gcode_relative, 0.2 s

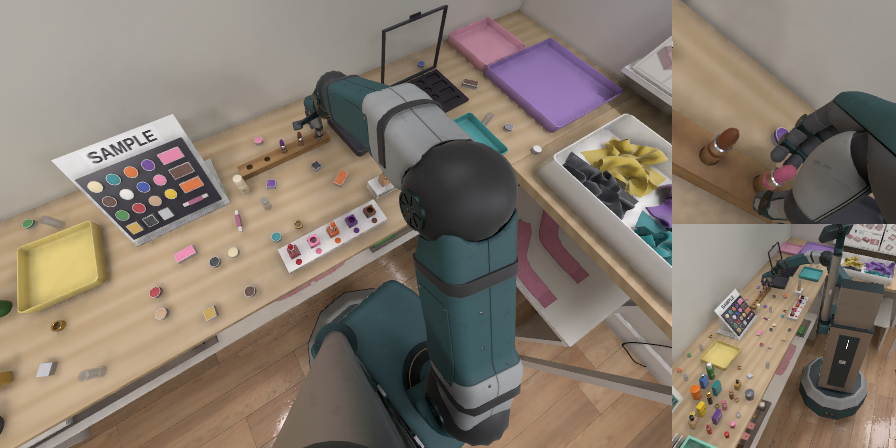R 249 656 53, 0 0 -100, 30 95 0, 30, tips 15 25 124, 21 70 125, 4 69 125. Base. Head 52 69. Camera -25 217 605, 23 28 -93, 78 -62 0

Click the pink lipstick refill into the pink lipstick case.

G91 G1 X-0.1 Y0.2 Z-0.4 A0.0 B0.0 C0.0 S23.8
M100 (thumb) -0.1 5.0 0.7
M100 (index) 0.0 -4.3 -0.7
M100 (middle) 0.0 -4.1 0.0
